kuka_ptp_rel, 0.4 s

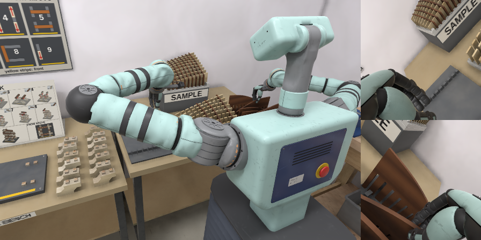R joints 50 84 -42 108 80 -69 66, 542 -367 111, 4 0 -100, 100 -6 4, 2, tips 12 32 105, 18 46 105, 3 47 106. L joints 97 90 -74 131 98 -84 93, 461 241 221, 1 0 -100, -100 0 -1, 12, tips 13 -27 105, 18 -51 105, 3 -52 105. Torso joints 231. Base. Camera -317 493 658, 77 -36 -52, -40 -91 4

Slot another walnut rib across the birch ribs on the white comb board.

R: PTP_REL {A1 3.60, A2 1.74, A3 1.01, A4 0.41, A5 5.50, A6 -3.94, A7 -0.15}
R: GRIP(0.0)
L: GRIP(12.1)
